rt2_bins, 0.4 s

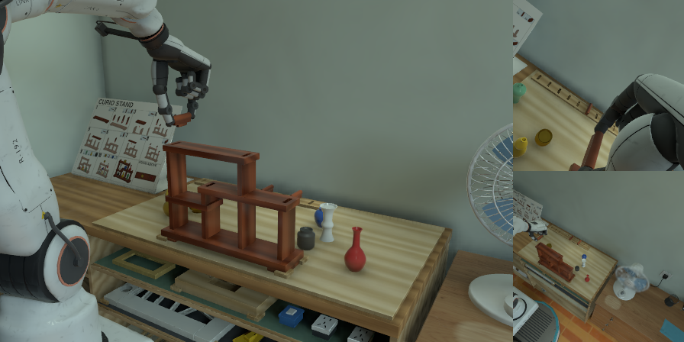R 527 120 304, 8 0 -100, 100 -1 8, 34, tips 22 28 176, 21 102 178, 9 64 89, -14 60 80, -31 59 72. Base. Camera -297 -606 475, 82 51 -28, 53 -85 0

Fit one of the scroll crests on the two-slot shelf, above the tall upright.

0 99 124 114 128 128 128 221 128 128 128 128 128 128 128 128 128 128 128 128 128 128 128 128 128 128
